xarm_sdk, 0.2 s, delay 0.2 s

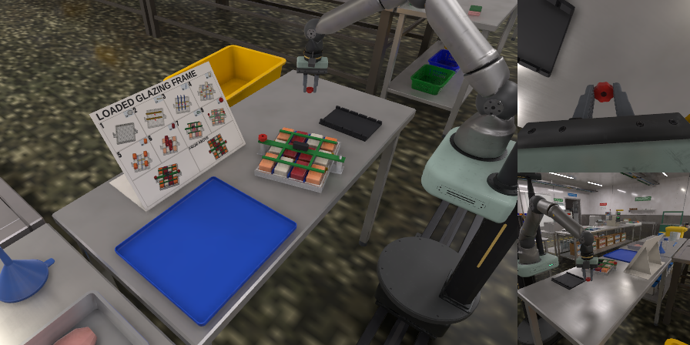R 646 39 83, 0 0 -100, 82 57 0, 27. Base. Camera -4 1151 749, 48 -59 -65, -78 -63 -1
arm.set_servo_cartesian([646.1, 39.0, 82.5, 179.9, 0.1, 124.6])
arm.set_gripper_position(211)
base.move(0.0, 0.0, 0.0)

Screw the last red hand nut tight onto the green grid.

arm.set_servo_cartesian([609.0, 73.8, 86.9, 179.9, 0.2, 141.3])
arm.set_gripper_position(190)
